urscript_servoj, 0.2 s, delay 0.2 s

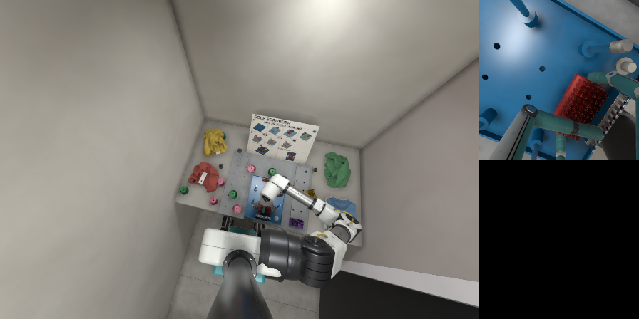R joints 26 42 -66 115 -140 90 71, 277 -112 820, -2 -4 -100, -99 11 1, 95, tips 0 54 154, 50 25 200, -44 29 198. Torso joints 533. Base. Camera 31 2 2034, 40 7 -91, 16 -99 0
servoj([0.4617, 0.7291, -1.1561, 2.0057, -2.4397, 1.5633, 1.2331])
rq_move(116)
set_thumb([0.000, 0.054, 0.154])
set_index([0.050, 0.025, 0.200])
set_middle([-0.044, 0.029, 0.198])
set_torso([0.533])
set_base([0.000, 0.000, 0.0000])

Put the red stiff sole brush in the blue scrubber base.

servoj([0.4618, 0.7231, -1.1605, 1.9983, -2.4495, 1.5669, 1.2352])
rq_move(140)
set_index([0.038, 0.023, 0.199])
set_middle([-0.040, 0.018, 0.202])
set_base([0.000, 0.000, 0.0004])
